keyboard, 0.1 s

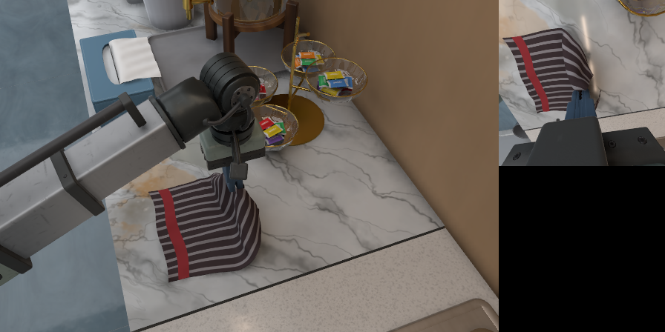R -25 623 488, 0 100 0, 95 0 32, 3. Camera 737, 0 77 64, 100 0 0

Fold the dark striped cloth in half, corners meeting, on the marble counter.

> a17 s5 z3
